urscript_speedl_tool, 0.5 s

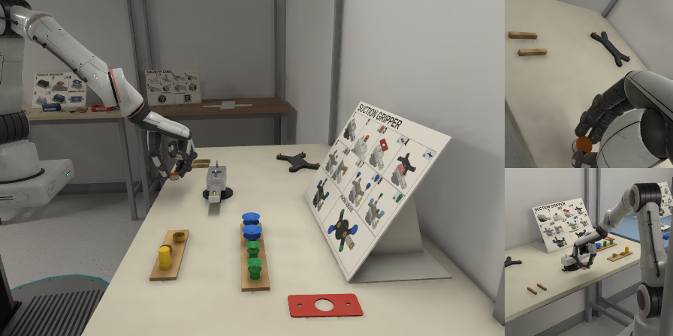R -240 334 994, 2 100 2, 83 -3 56, 19, tips 21 44 177, 34 84 178, 9 85 178, -14 59 81, -31 59 74. Base. Camera 1253, -1 31 95, 100 2 0

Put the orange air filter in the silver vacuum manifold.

speedl(in_tool([-0.132, 0.147, -0.100, 0.00, 0.00, -0.22]), a=5)
rq_move(248)
set_thumb([0.000, 0.002, 0.000])
set_index([-0.002, -0.002, 0.000])
set_middle([-0.001, -0.002, 0.000])
set_ring([0.001, 0.003, -0.001])
set_little([0.000, 0.000, 0.000])
set_base([0.000, 0.000, 0.000])
